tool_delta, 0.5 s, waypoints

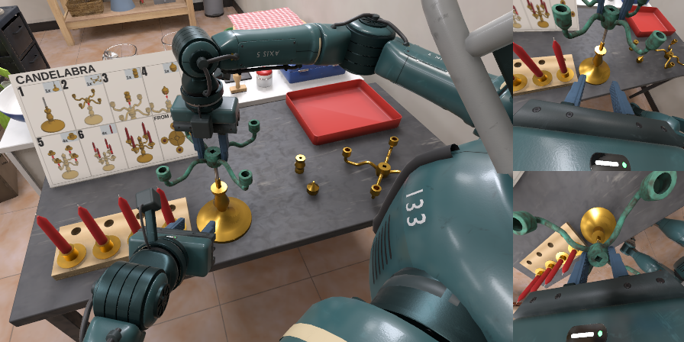R -98 417 461, 0 100 0, 100 0 -9, 35. L -118 448 312, 12 57 81, 99 0 -14, 44. Base. Camera 635, -2 71 70, 100 3 0

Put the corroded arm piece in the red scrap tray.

R500501486500500500465 L500500500
